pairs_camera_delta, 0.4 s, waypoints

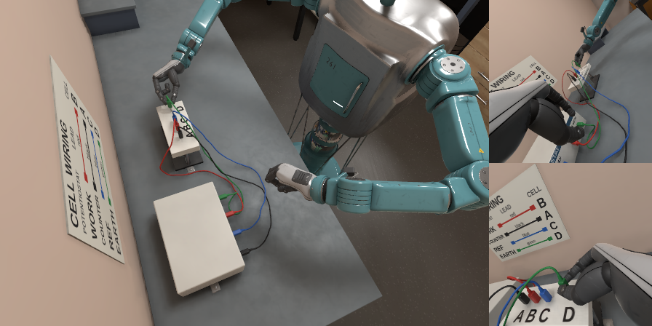R -247 -202 886, 18 98 -6, -98 17 -13, 1, tips 17 34 124, 17 57 125, 7 45 63. L 84 58 740, -36 32 88, 81 58 12, 13, tips 15 -27 125, 15 -66 125, 7 -44 74. Base. Camera 1711, 6 -50 -87

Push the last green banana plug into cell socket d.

R: position x=+0 y=+2 z=+3 rotation rx=-0.1 ry=-0.2 rz=+0.1 grip=-1 thumb thumb_x=+1 thumb_y=+15 thumb_z=-5 index index_x=+2 index_y=-14 index_z=-6 middle middle_x=+0 middle_y=+0 middle_z=+0 | L: position x=+0 y=+0 z=+0 grip=+1 thumb thumb_x=+0 thumb_y=+0 thumb_z=+0 index index_x=+0 index_y=+0 index_z=+0 middle middle_x=+0 middle_y=+0 middle_z=+0 | base forward=+0 left=+0 turn_left=+0.0
